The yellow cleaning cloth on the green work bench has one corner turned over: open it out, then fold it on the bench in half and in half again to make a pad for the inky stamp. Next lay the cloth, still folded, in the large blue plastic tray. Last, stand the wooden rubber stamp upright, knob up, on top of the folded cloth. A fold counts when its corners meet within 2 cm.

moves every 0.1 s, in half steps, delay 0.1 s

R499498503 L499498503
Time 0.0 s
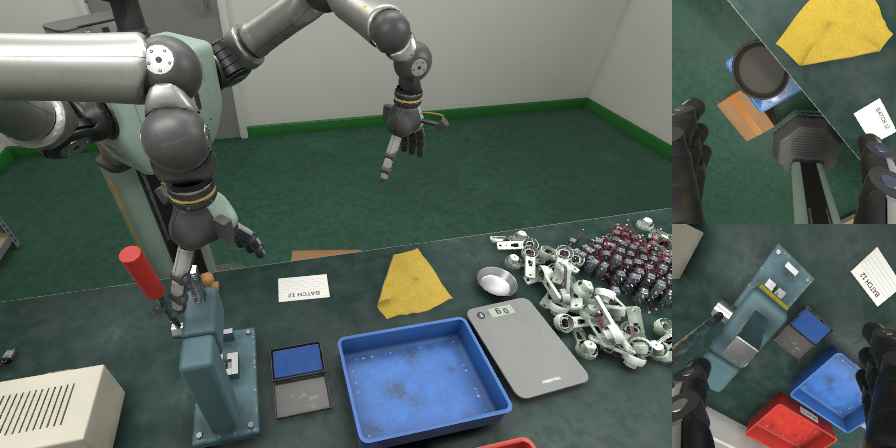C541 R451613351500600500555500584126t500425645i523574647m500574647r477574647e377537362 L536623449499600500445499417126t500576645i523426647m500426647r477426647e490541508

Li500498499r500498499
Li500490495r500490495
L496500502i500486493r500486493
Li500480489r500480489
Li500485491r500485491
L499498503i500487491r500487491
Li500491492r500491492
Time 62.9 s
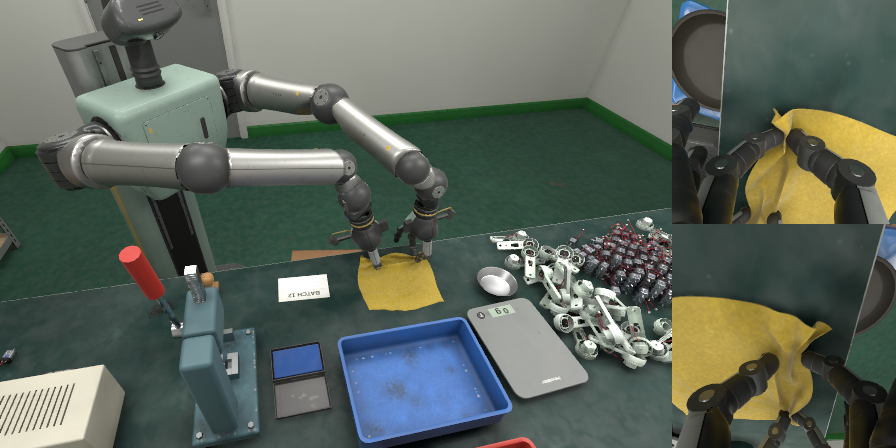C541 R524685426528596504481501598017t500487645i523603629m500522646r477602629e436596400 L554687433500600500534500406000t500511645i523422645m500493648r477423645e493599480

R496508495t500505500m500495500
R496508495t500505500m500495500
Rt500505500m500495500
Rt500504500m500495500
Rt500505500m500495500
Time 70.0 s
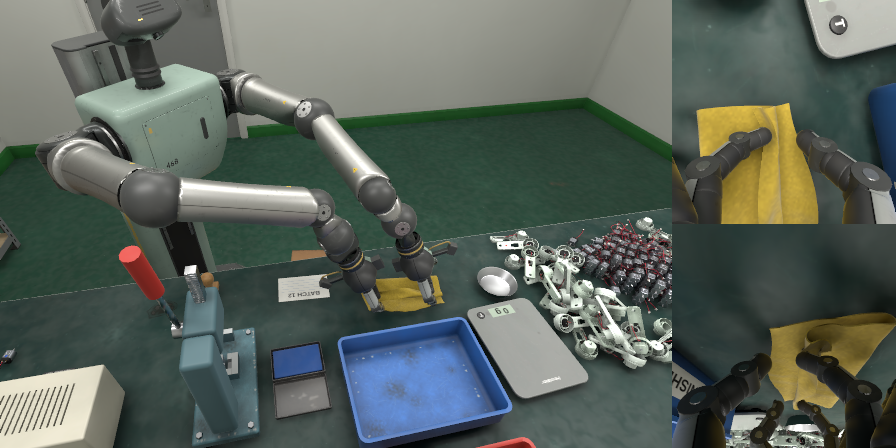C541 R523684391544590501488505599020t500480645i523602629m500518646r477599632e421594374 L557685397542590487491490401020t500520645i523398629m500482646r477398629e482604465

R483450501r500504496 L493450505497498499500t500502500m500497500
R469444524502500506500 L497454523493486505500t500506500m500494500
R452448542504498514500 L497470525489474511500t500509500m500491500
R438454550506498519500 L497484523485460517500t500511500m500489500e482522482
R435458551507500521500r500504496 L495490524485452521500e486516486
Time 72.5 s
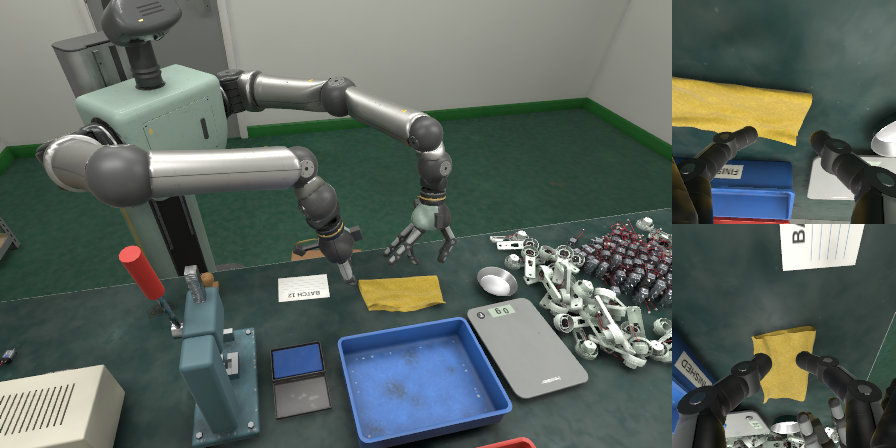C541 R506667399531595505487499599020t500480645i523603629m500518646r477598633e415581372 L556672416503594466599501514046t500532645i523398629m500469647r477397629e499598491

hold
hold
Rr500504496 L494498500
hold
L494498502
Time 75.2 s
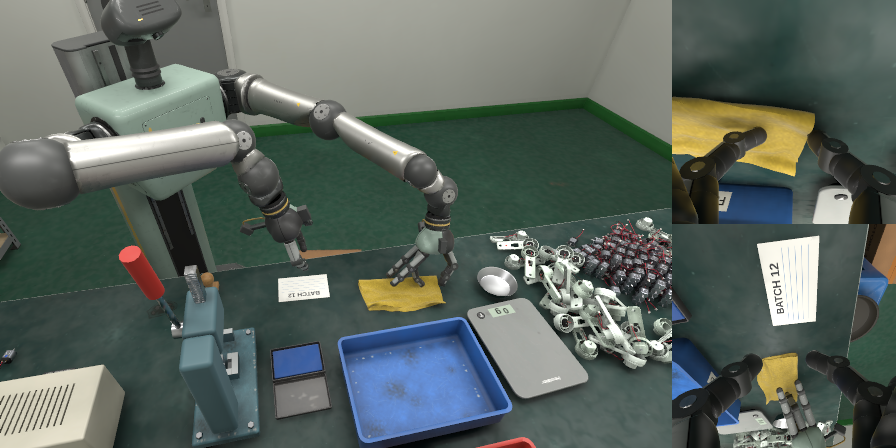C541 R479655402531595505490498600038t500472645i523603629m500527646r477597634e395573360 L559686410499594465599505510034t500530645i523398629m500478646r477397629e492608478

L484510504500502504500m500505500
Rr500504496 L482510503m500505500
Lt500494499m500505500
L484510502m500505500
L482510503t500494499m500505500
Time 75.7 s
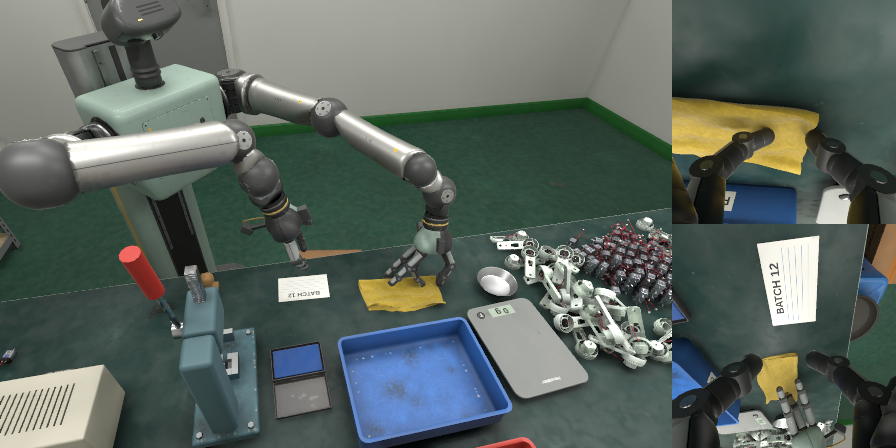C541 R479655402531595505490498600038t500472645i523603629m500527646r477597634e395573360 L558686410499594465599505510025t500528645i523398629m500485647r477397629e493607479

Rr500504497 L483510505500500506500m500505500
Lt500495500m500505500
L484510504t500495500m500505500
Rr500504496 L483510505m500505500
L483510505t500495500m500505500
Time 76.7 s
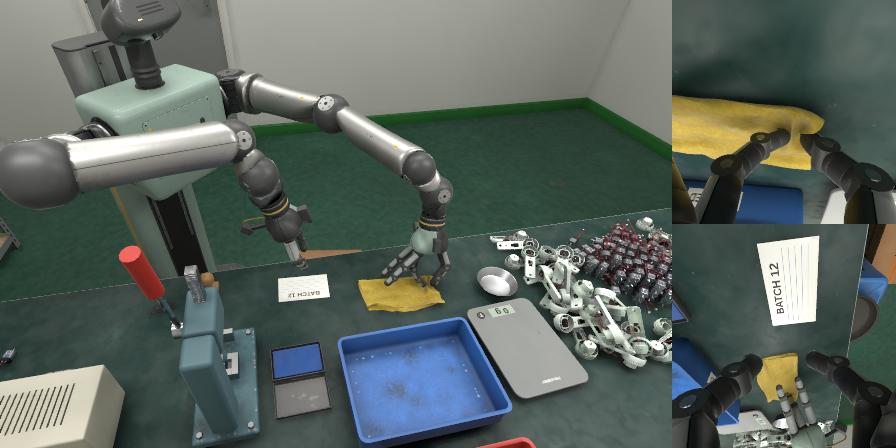C541 R479655402531595505490498600038t500472645i523603629m500527646r477602629e395573360 L555686410497594465599506510007t500523645i523398629m500498647r477397629e494606481

Lt500493500
Lt500493499
Lt500492499
Lt500492499
hold
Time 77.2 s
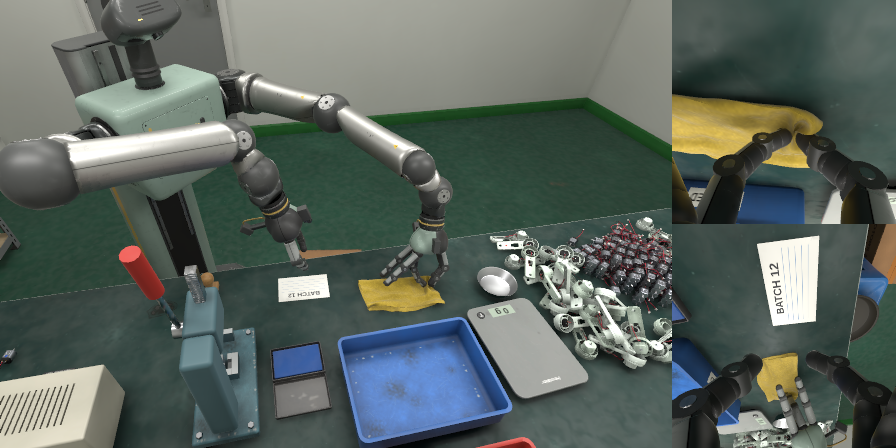C541 R479655402531595505490498600038t500472645i523603629m500527646r477602629e395573360 L555686410497594465599507510001t500519646i523398629m500499647r477397629e494606481

Lt500493500
Lt500493499
Lt500493499
L489512505502500504500t500492499
Lt500492499
Lt500492499
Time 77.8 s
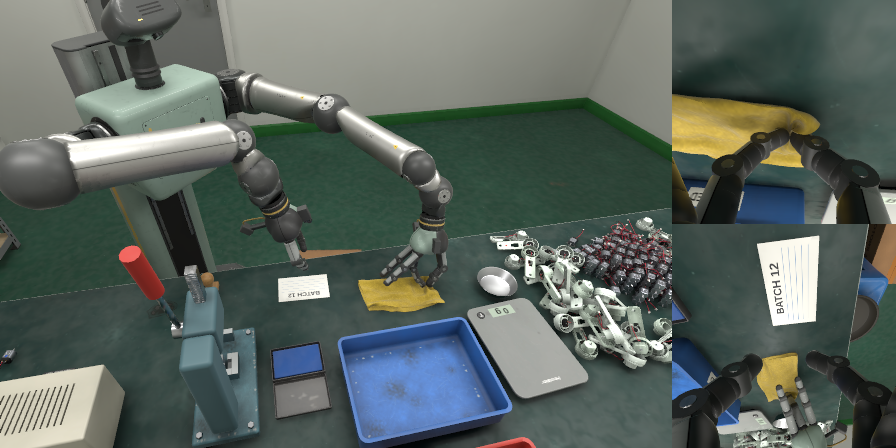C541 R479655402531595505490498600038t500472645i523603629m500527646r477602629e395573360 L555686410497594465599507510000t500514646i523398629m500497648r477397629e494606481

Lt500494497m500507496
Lt500489495i500503502m500515492r500503502
L489506505t500484493i500506505m500522488r500506505
L489498505t500483493i500506505m500523488r500506505
R499498503 L489488505i500506505r500506505
R499498503 L489478505i500506505r500506505
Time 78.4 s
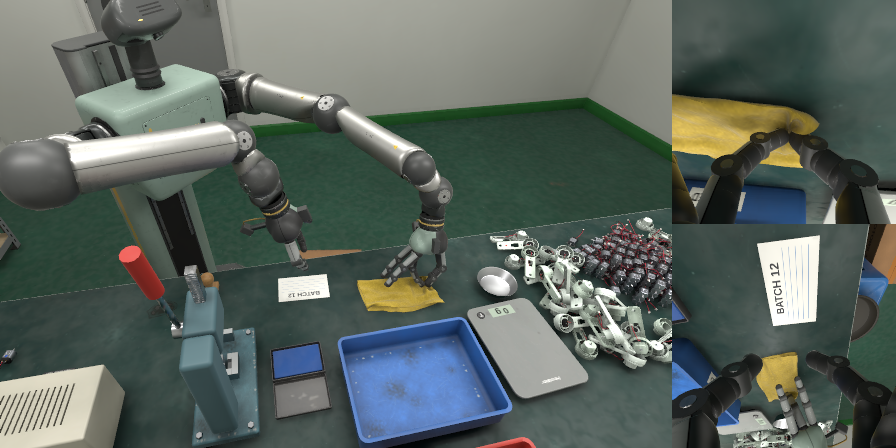C541 R479656402531595505490498600038t500472645i523603629m500527646r477602629e395573360 L554686410496594466599508510000t500513646i523403634m500497648r477403634e494606481

L487474505t500488495i500507505m500517491r500507505
L484474504t500491496i500507505m500512494r500507505
L486480502i500504503r500504503
L493490503i500504502r500504502
Li500501501r500501501
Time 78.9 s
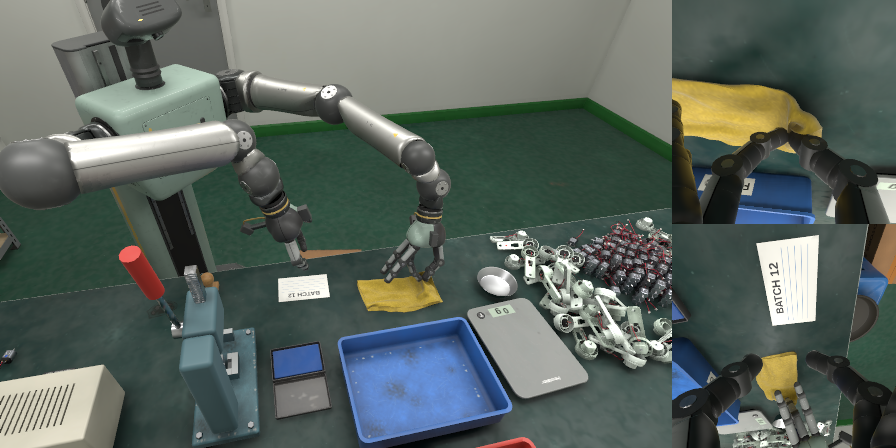C541 R479655402531595505490498600038t500472645i523603629m500527646r477602629e395573360 L552680410496594466599508510000t500513646i523411640m500497648r477411640e496601484

hold
Li500501501r500501501
Li500499499r500499499
hold
hold
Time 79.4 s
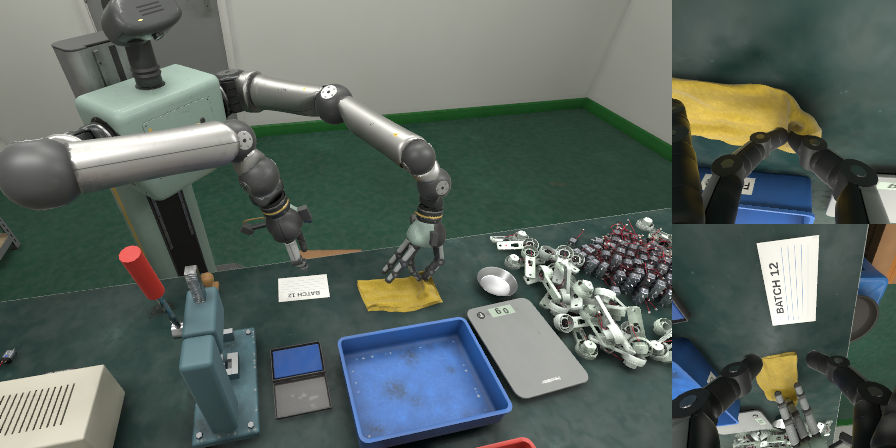C541 R479655402531595505490498600038t500472645i523603629m500527646r477602629e395573360 L552680410495594466599508510000t500513646i523413641m500497648r477413641e496601484

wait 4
Li500495497
hold
hold
L502508504
L506518504
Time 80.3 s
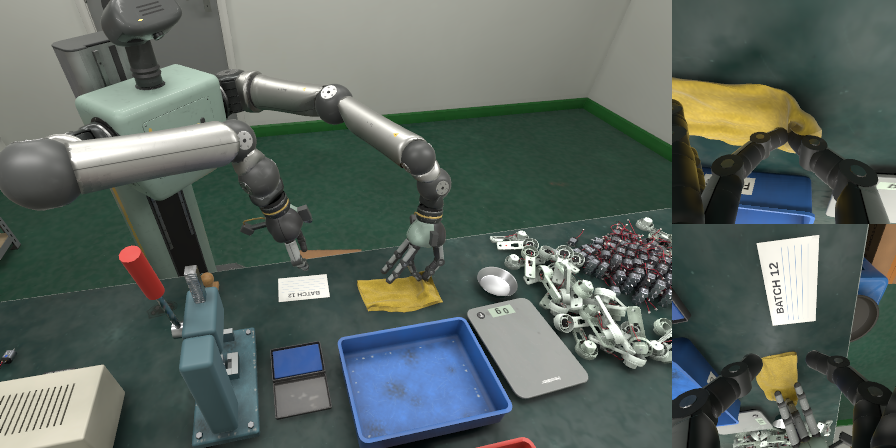C541 R479655402531595505490498600038t500472645i523603629m500527646r477602629e395573360 L552680410495594466599508510000t500512646i523411640m500497648r477414642e496601484

L508522503
L505522502
L501518502
L499512503t500492497m500512494
L500506504t500498498i500497498m500503497
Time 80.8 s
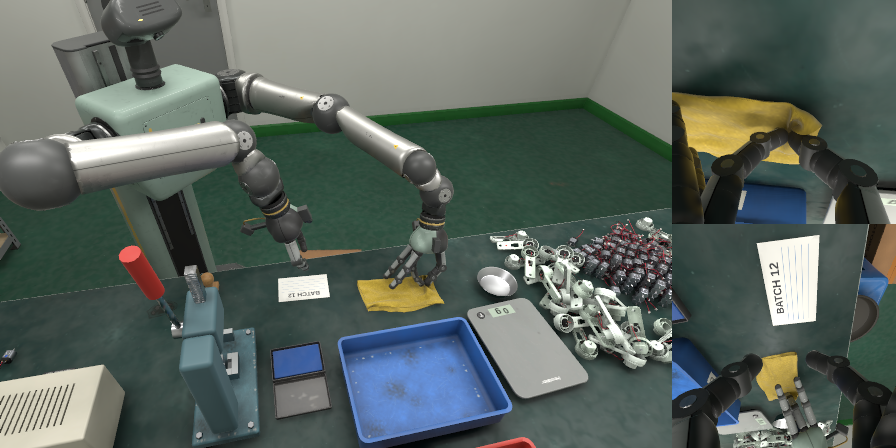C541 R479655402531595505490498600038t500472645i523603629m500527646r477602629e395573360 L554686410495594466599508510000t500512646i523410639m500497648r477414642e494606480

L500502504t500511500i500496497m500486499r500490493
L500502504t500519500i500490492m500475499r500483487
L502502504499500498500t500522500m500474499
L502502506t500522500i500492493r500489491
L502502506t500519500i500493494r500494494
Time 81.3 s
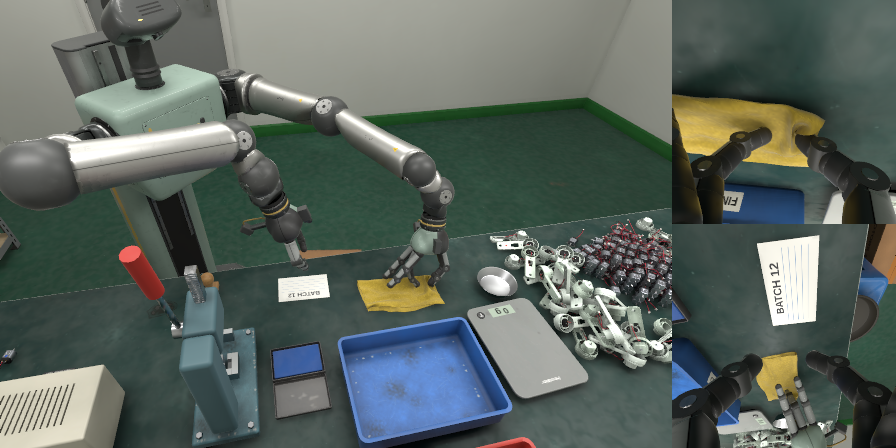C541 R479655402531595505490498600038t500472645i523603629m500527646r477602629e395573360 L555686410496594465599508509027t500522644i523404635m500477647r477403634e493607479

L502502504499498498500t500516500i500494494m500497500
L500502504i500496496
L500502506502500499500i500497497r500496496
L502502506t500505500i500496496r500496496
L500502504500500500500t500502501i500496496
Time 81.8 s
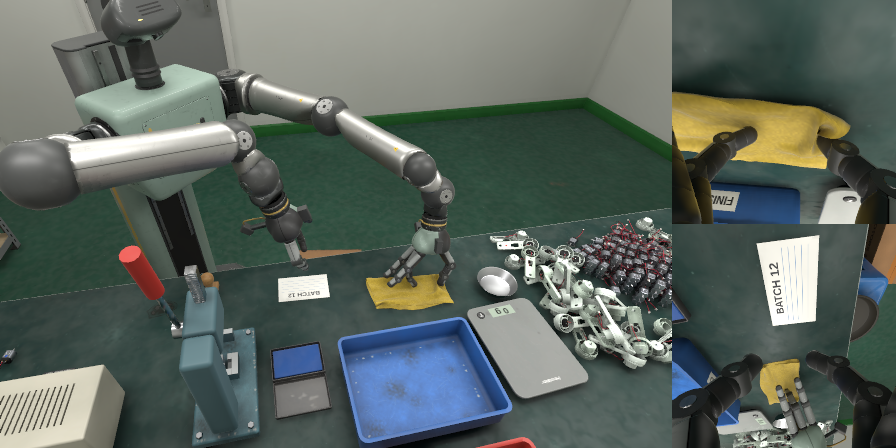C541 R479655402531595505490498600038t500472645i523603629m500527646r477602629e395573360 L557687410498594466599506510052t500539644i523401633m500469646r477401632e493607479

L500502504t500499501i500497497m500506499r500497497
L500502504499500498500t500491500i500500499m500513497r500499500
L500498504t500486498i500503502m500520494r500503502
L498482505t500486498i500505504m500518495r500506504
L495460504i500505503m500510498r500506505
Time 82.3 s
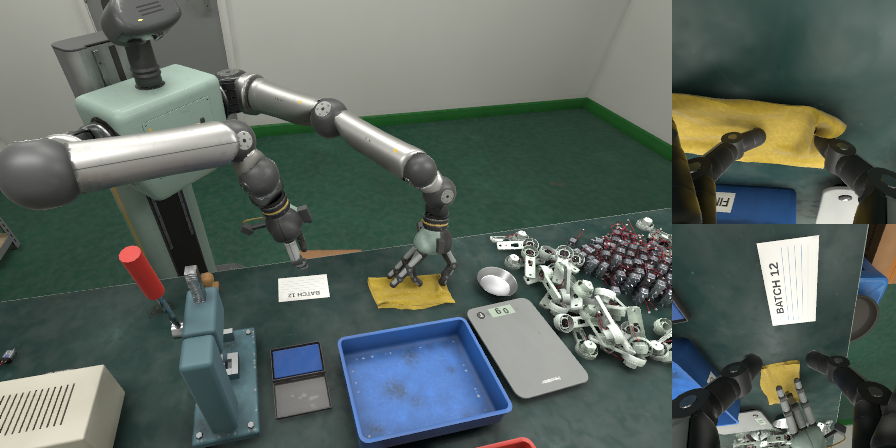C541 R479655402531595505490498600038t500472645i523603629m500527646r477602629e395573360 L558687410499594466599505510036t500533644i523404635m500480644r477402633e493608478

L489450505t500504502i500490492m500483505r500493494
L480456504i500489491
L456472503504498498500r500495495
L429482501508500499500i500493494
L416486502507502497500i500496496
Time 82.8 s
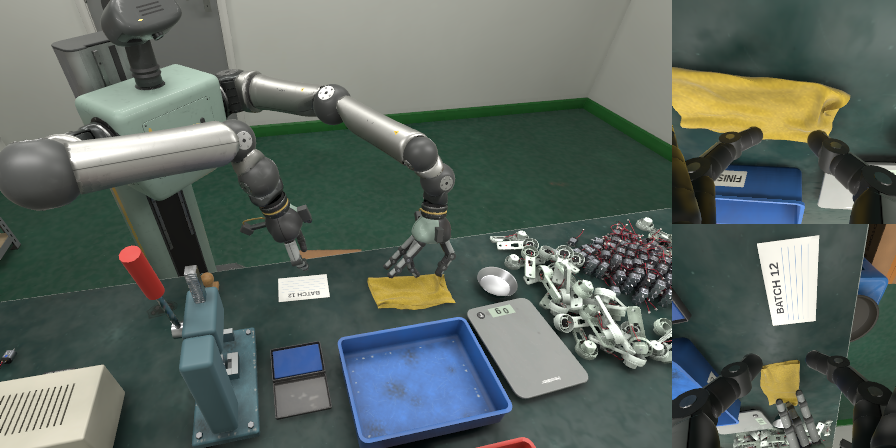C541 R479655402531595505490498600038t500472645i523603629m500527646r477602629e395573360 L554677410499594466599504510041t500531645i523401633m500472647r477402633e495599484

L409488501507500497500r500495495
L409490499508500499500i500499499
L410492497508502499500e501482513
L410492497506502498500
L419492499506500498500
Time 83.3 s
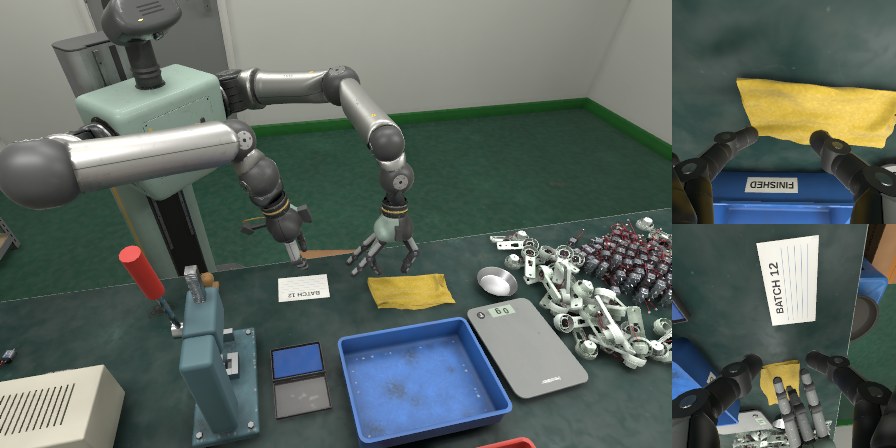C541 R479655402531595505490498600038t500472645i523603629m500527646r477602629e395573360 L530674409502596473600501510045t500532645i523397629m500470647r477403634e500592496

L451494501504500500500
L483496501
hold
hold
hold
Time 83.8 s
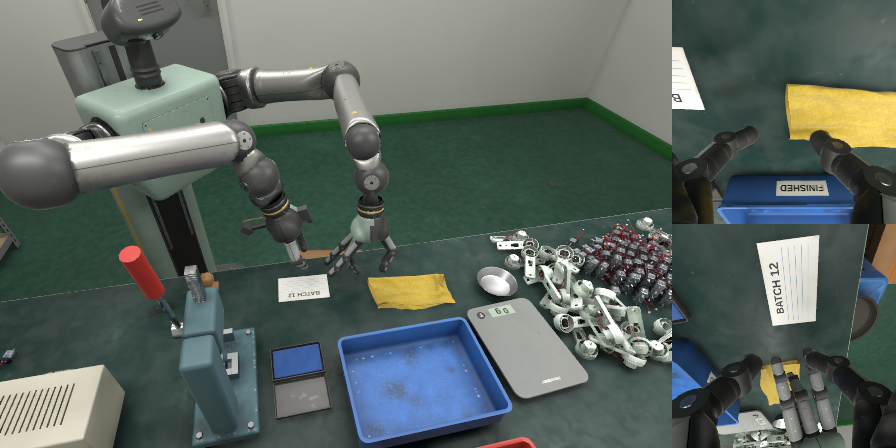C541 R479655402531595505490498600038t500472645i523603629m500527646r477602629e395573360 L519673409503597476600500510045t500532645i523397629m500470647r477402633e500591497

hold
hold
L501500502
hold
L500498500
hold
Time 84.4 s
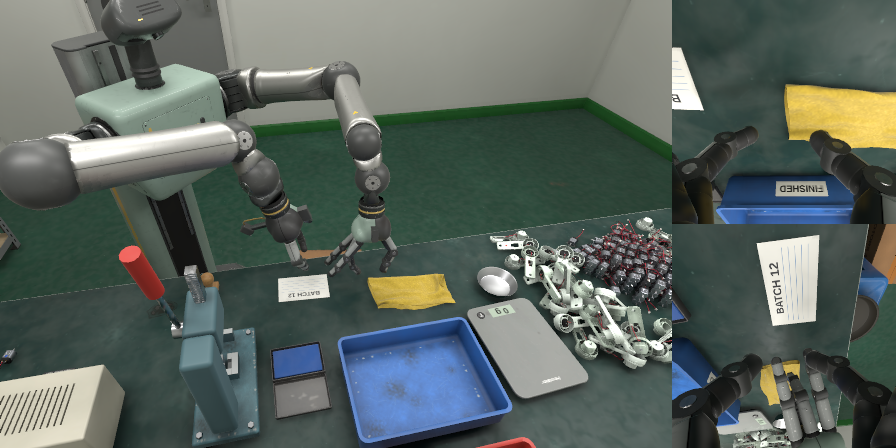C541 R479655402531595505490498600038t500472645i523603629m500527646r477602629e395573360 L520673409502597476600500510045t500532645i523397629m500470647r477402633e500591497

hold
L507516497499500498500
L518532490501502497500
L523540488501504497500
L521538487
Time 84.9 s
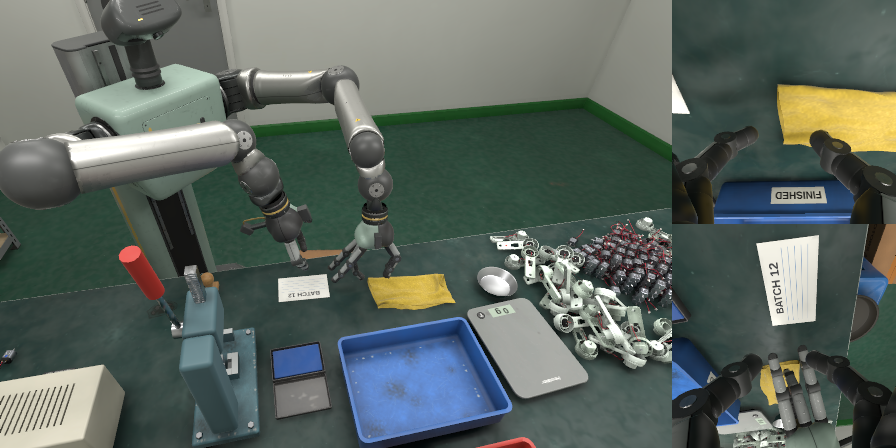C541 R479655402531595505490498600038t500472645i523603629m500527646r477602629e395573360 L522678407503597476600499509045t500532645i523397629m500470647r477402633e499593494

L514532492499502498500
L507524497
L503516501
L498514501499500498500
L498514501
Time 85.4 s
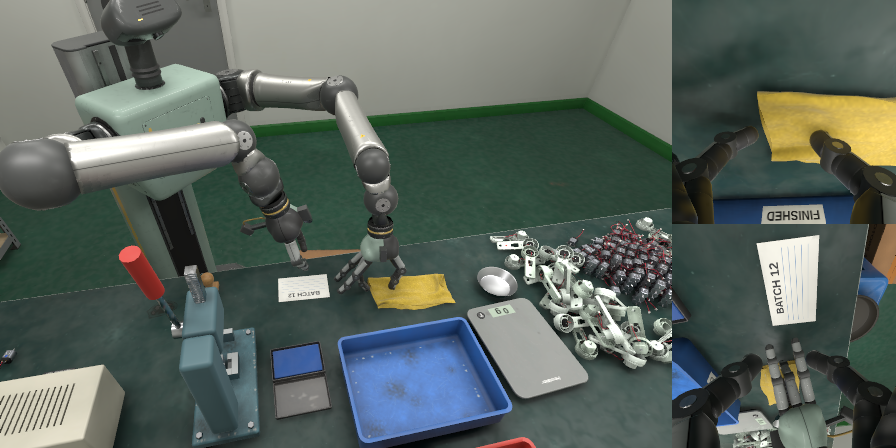C541 R479655402531595505490498600038t500472645i523603629m500527646r477602629e395573360 L526685405504597476600498507045t500532645i523397629m500470647r477402633e498598491

L498512501
L499510503
hold
Lm500498501
hold
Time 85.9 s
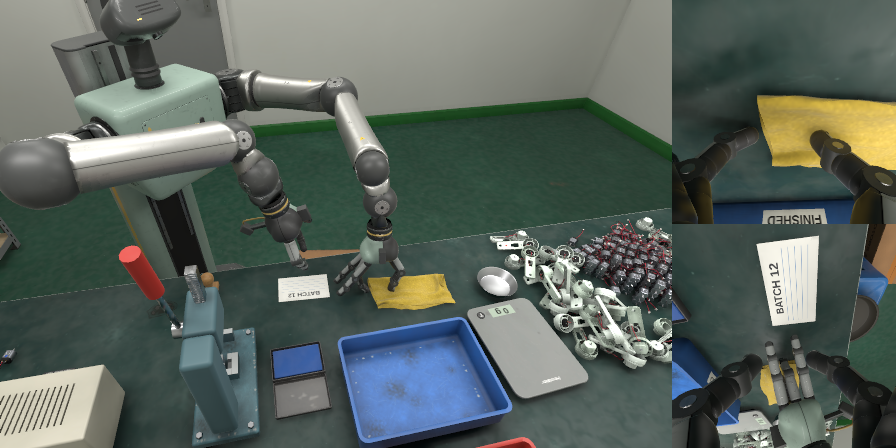C541 R479655402531595505490498600038t500472645i523603629m500527646r477602629e395573360 L525687405504597476600498507044t500532645i523397629m500470646r477402633e499599491

Lt500498500m500500501
L501506502t500495500m500503501
L503506503
L505506502t500495500
L508506503t500495500m500504501
Lt500495500
L506508504t500495500m500500501
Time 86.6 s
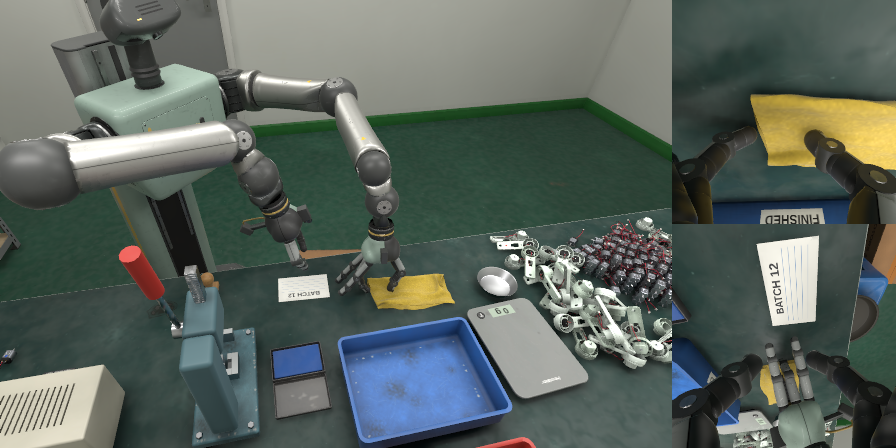C541 R479655402531595505490498600038t500472645i523603629m500527646r477602629e395573360 L526687405503597476600498507040t500526645i523397629m500468647r477402633e498599490

L508508503t500495500m500501500
L508508503t500495500m500501500
L508508503t500495500m500501500
Lt500495500m500501500
L506508504t500495500m500501500
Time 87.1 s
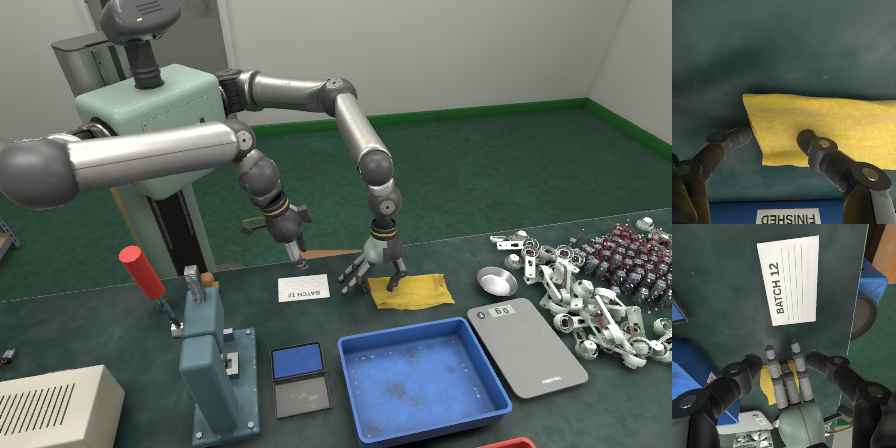C541 R479655402531595505490498600038t500472645i523603629m500527646r477602629e395573360 L528687405503597476600499507039t500520645i523397629m500463646r477402633e498599490

L506508504t500495500m500500501
L506508504t500495500m500500501
L505508502t500495500m500500501
L505508502t500495500
L505508502t500495500m500501500
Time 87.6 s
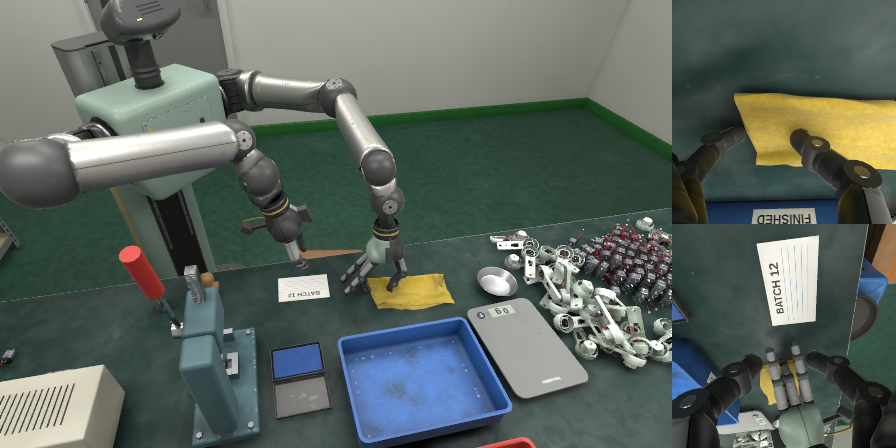C541 R479655402531595505490498600038t500472645i523603629m500527646r477602629e395573360 L529687405503597476600499507038t500514645i523397629m500458646r477402633e498599489

L505508502t500495500m500501500
L503508503t500494500m500501500
L503508503t500495500m500501500
L503508503t500494500m500501501
L503508503t500494500
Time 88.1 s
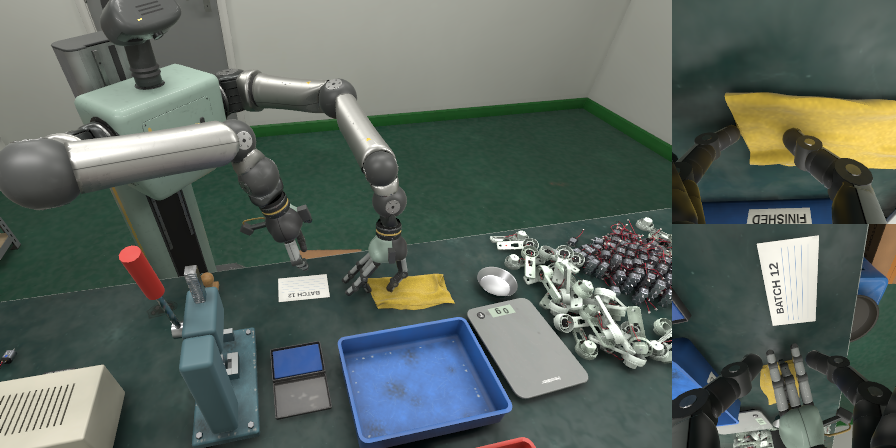C541 R479655402531595505490498600038t500472645i523603629m500527646r477602629e395573360 L531687405504597476600498507036t500507645i523397629m500453646r477402633e498599489

L503508503t500499499
Lt500496497i500502502m500512500r500496497
Lt500492495i500506505m500521499r500499500
Lt500489494m500525498r500504503
Li500506505m500523498r500507506
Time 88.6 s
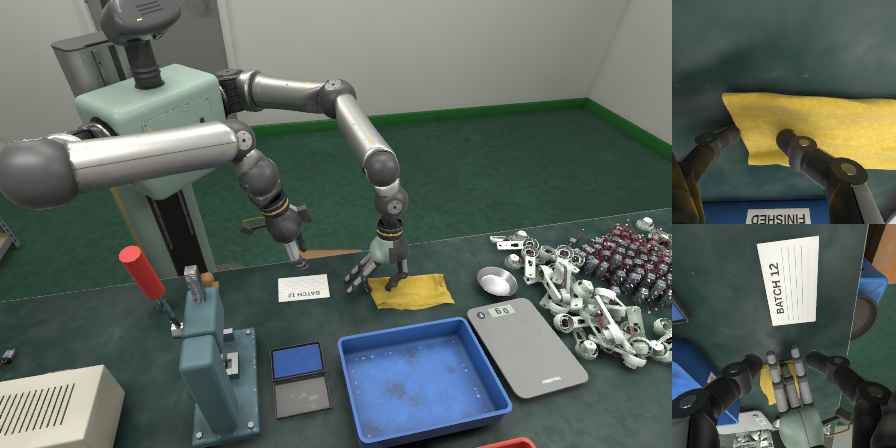C541 R479655402531595505490498600038t500472645i523603629m500527646r477602629e395573360 L531687405503597476600499507025t500501642i523401632m500458646r477401632e498600488

Lt500491497i500506505m500518497r500507505
Li500506505m500513498r500504503
Li500507505m500510499r500503502
Lm500508499r500504503
Lm500508499r500502501
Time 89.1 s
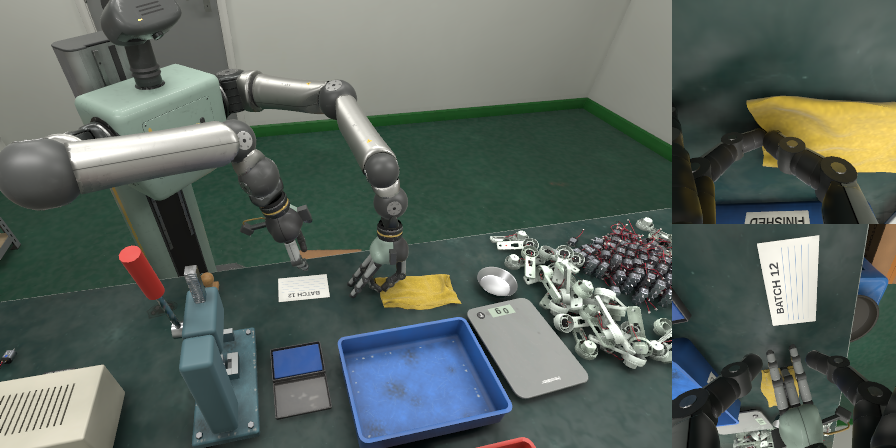C541 R479655402531595505490498600038t500472645i523603629m500527646r477602629e395573360 L531687405504597476600498507000t500492639i523409639m500478643r477410639e498600488

L499500503r500501501
L499492503t500508503i500499499m500502500r500497498
L499486503t500521505i500494495m500495502r500492494
L496484502499500503500t500531505i500491493m500491503r500487490
L494488500t500533503i500490492
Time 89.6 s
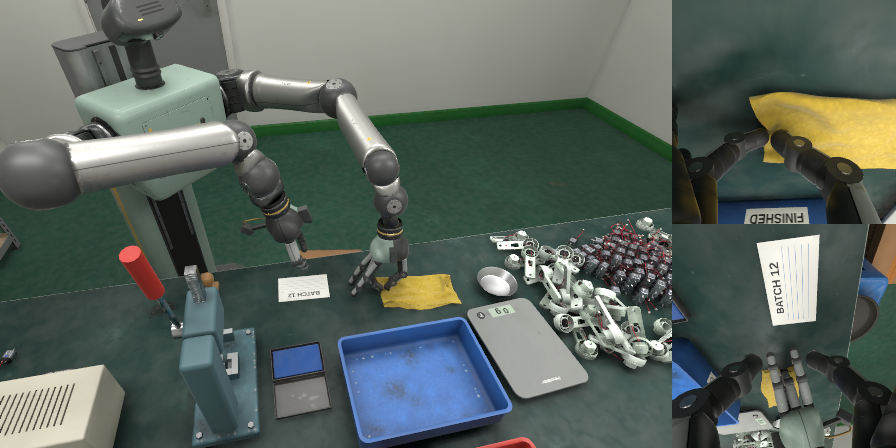C541 R479655402531595505490498600038t500472645i523603629m500527646r477602629e395573360 L531686406504597476600498507006t500502643i523407637m500478645r477409639e498599489

Lt500525501i500492494m500494501r500490492
Lr500493494
Lr500494494
Lr500496497
L496504502r500496496
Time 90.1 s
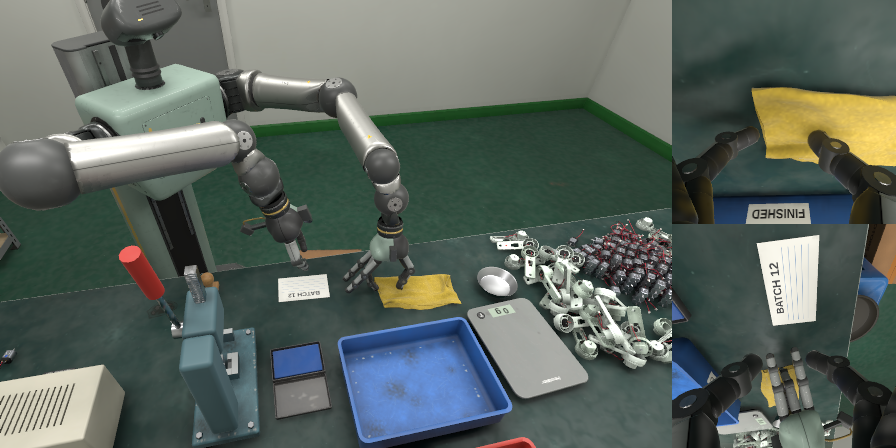C541 R479655402531595505490498600038t500472645i523603629m500527646r477602629e395573360 L531685405503597476600499507042t500531645i523398629m500470646r477400632e498598489

L496512502r500497497
L498512501
L499508503
hold
hold
L499506503501500502500m500499501
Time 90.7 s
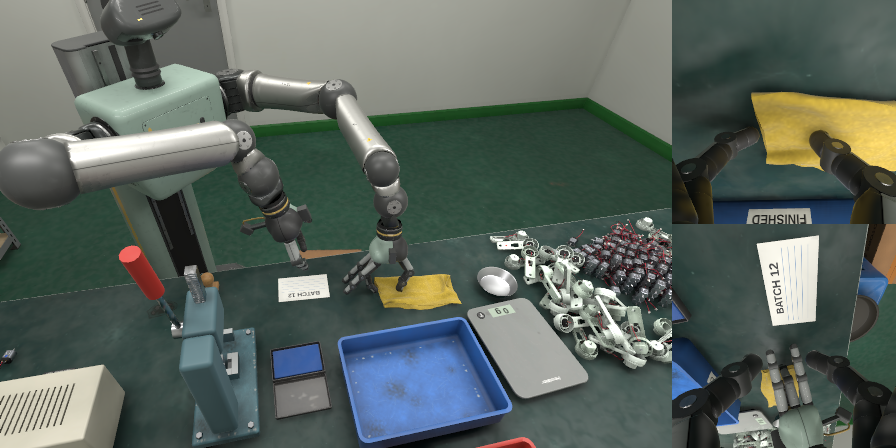C541 R479655402531595505490498600038t500472645i523603629m500527646r477602629e395573360 L531687405503597476600499507043t500532645i523397629m500471646r477397629e498600489

L499506503502500504500t500499500m500501501
L501506502t500495500m500504500
L503506503
L503506503m500505500
L502506504t500496500m500504500
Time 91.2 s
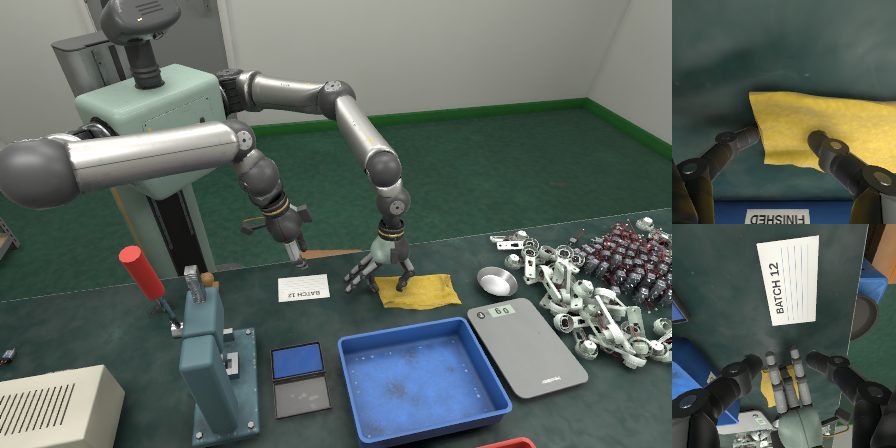C541 R479655402531595505490498600038t500472645i523603629m500527646r477602629e395573360 L531687405501597476600500507039t500529645i523397629m500472646r477397629e497600487

L502506504t500496500m500504500
L503506503m500504500
L503506503t500496500m500504500
Lt500496500m500504500
L502506504m500504500
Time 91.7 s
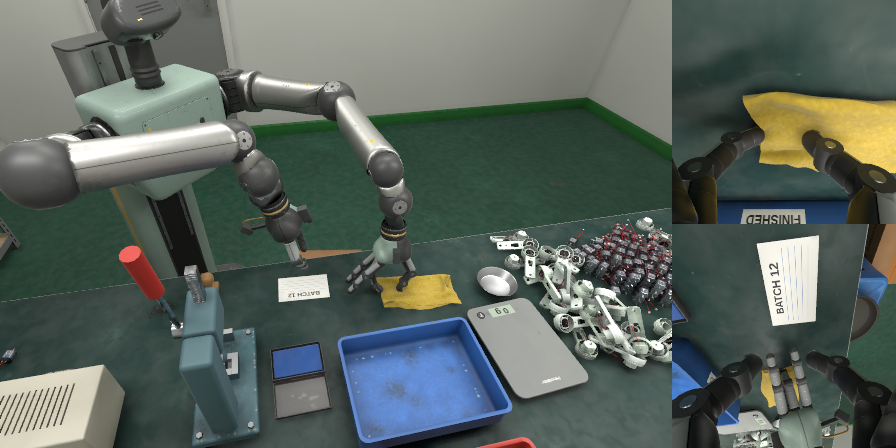C541 R479655402531595505490498600038t500472645i523603629m500527646r477602629e395573360 L533687405501597476600500507031t500524644i523397629m500476646r477397629e497600487

L503506503t500497500m500504500
L503506503t500497500m500504500
Lt500497501m500504500
L503506503t500497501m500504500
L503506503t500497501m500504500
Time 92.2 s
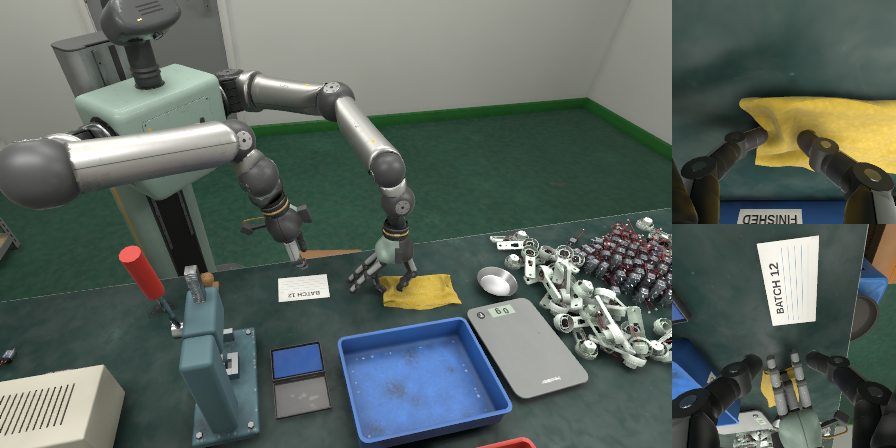C541 R479655402531595505490498600038t500472645i523603629m500527646r477602629e395573360 L534687405501597476600501507024t500520644i523397629m500479646r477397629e497600486

L503506503t500497500m500504500
Lt500497500m500504500
L502506504t500497501m500504500
L503506503t500497501m500504500
L503506503t500497501m500504500
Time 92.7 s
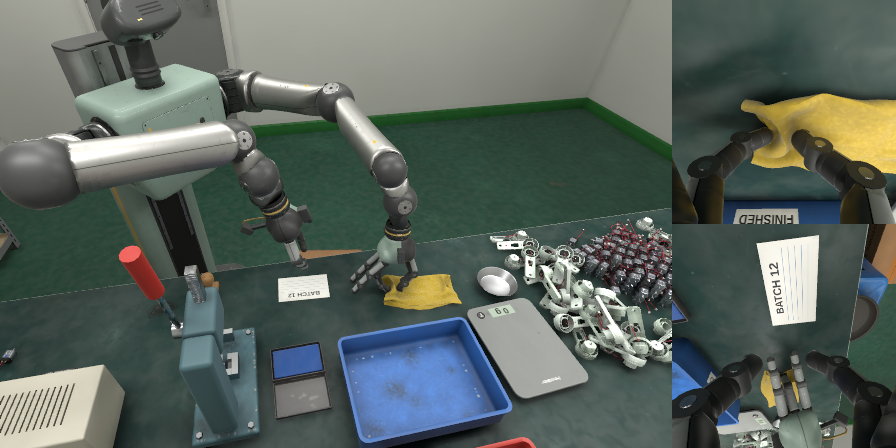C541 R479655402531595505490498600038t500472645i523603629m500527646r477602629e395573360 L535687406501597476600501507014t500515644i523397629m500483646r477397629e496600486

L502506504t500497501m500504500
Lt500497501m500505500
Lt500497501
L496506502t500496500m500505500
Lt500496500m500505500
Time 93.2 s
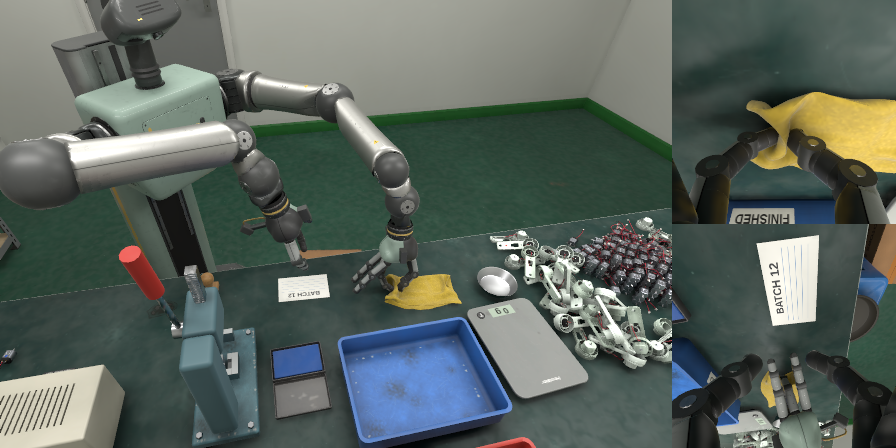C541 R479655402531595505490498600038t500472645i523603629m500527646r477602629e395573360 L536687406502597476600500507004t500510645i523397629m500489647r477397629e496600485

Lt500495500m500506500
Lt500500499m500507499
L494506502m500505499
L493500503t500491496i500502501m500513494r500502502
L490492502t500484493i500505504m500522488r500506505
L477486501t500478490i500506505m500529482
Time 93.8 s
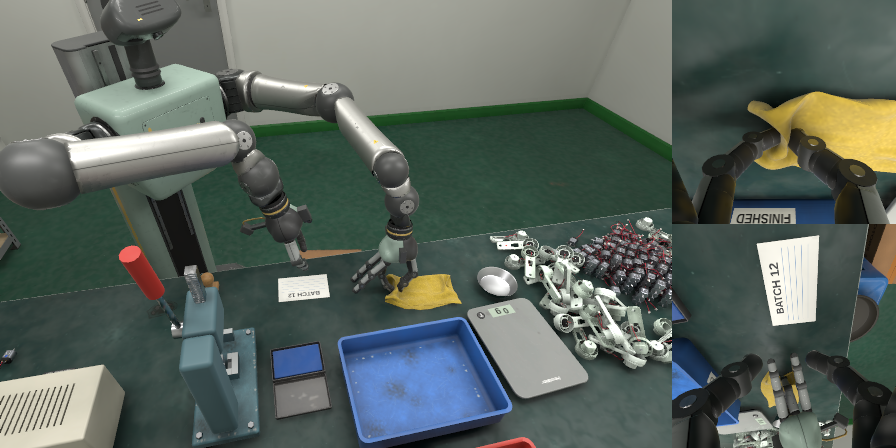C541 R479655402531595505490498600038t500472645i523603629m500527646r477602629e395573360 L536687406501597476600501507001t500511645i523398630m500492647r477397629e496600485

L463484500t500484493i500506505m500522488r500506505
L452486500t500490496i500506505m500515493r500506505
L446492501i500507505r500506505
L447496498t500490496i500507504r500507505e503490512
L454496500i500507504r500507504e500490506
